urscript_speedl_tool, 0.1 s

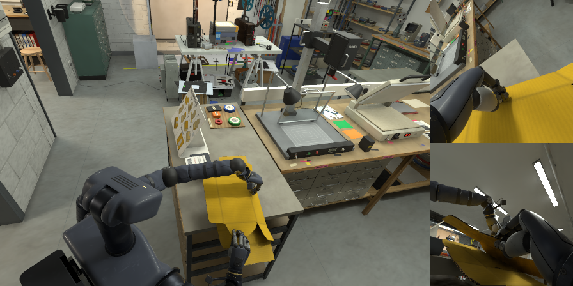R 159 947 550, 1 5 100, 22 -97 4, 0, tips 15 38 124, 21 50 125, 3 51 125, -11 50 121, -28 47 109. L 255 915 753, 0 100 0, -94 0 -33, 0, tips 14 -48 121, 22 -49 125, 7 -50 125, -12 -51 122, -27 -53 110. Base. Camera 1860, 5 63 77, 100 -8 0

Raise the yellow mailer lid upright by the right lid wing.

speedl(in_tool([0.000, 0.000, 0.000, 0.00, 0.00, 0.00]), a=5) # right
rq_move(255) # right
set_thumb([0.000, 0.000, 0.000]) # right
set_index([0.000, 0.000, 0.000]) # right
set_middle([0.000, 0.000, 0.000]) # right
set_ring([0.000, 0.000, 0.000]) # right
set_little([0.000, 0.000, 0.000]) # right
speedl(in_tool([-0.004, 0.005, 0.049, 0.00, 0.00, 0.00]), a=5) # left
rq_move(255) # left
set_thumb([-0.007, 0.020, 0.027]) # left
set_index([0.001, -0.004, 0.014]) # left
set_middle([0.000, 0.000, 0.000]) # left
set_ring([0.005, 0.025, -0.015]) # left
set_little([0.000, 0.000, 0.000]) # left
set_base([0.000, 0.000, 0.00])
